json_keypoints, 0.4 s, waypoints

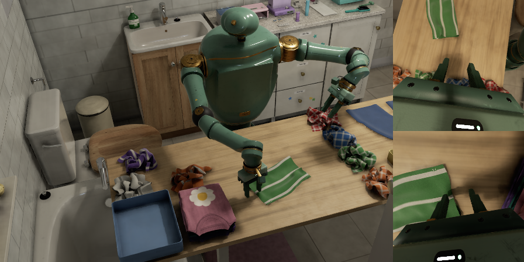R 677 -157 33, 5 1 -100, 27 -96 0, 48. L 496 249 200, 7 -57 -82, -100 0 -8, 45. Base. Camera 1736 -585 1243, -77 16 -62, 26 96 -7
{"right": {"points": [671.0, -158.3, 152.4, 667.5, -124.3, 32.5, 686.0, -189.7, 32.7]}, "left": {"points": [487.5, 317.5, 298.0, 463.5, 248.9, 197.1, 527.9, 248.8, 202.6]}, "base": [0.0, 0.0, 0.000]}

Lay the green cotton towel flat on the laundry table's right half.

{"right": {"points": [661.3, -129.1, 161.5, 658.2, -95.1, 41.6, 676.6, -160.6, 41.8]}, "left": {"points": [487.4, 317.6, 298.0, 463.4, 249.0, 197.2, 527.8, 248.9, 202.6]}}
